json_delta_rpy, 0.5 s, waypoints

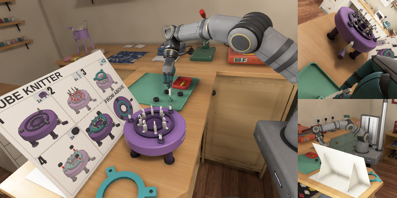R 500 -204 86, 1 0 -100, 28 96 1, 0, tips 12 30 104, 14 46 105, 5 38 53. Base. Camera 419 448 425, 23 -82 -52, -97 -20 -11

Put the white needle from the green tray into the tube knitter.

{"arm": {"position": {"x": -1.9, "y": 21.1, "z": 69.0}, "rotation": {"roll": -0.6, "pitch": 0.2, "yaw": -13.1}, "thumb": {"thumb_x": 1.6, "thumb_y": 12.7, "thumb_z": -3.9}, "index": {"index_x": 2.3, "index_y": -13.0, "index_z": -5.1}, "middle": {"middle_x": 0.0, "middle_y": 0.0, "middle_z": -0.2}}, "base": {"forward": 0.0, "left": -0.1, "turn_left": 0.0}}
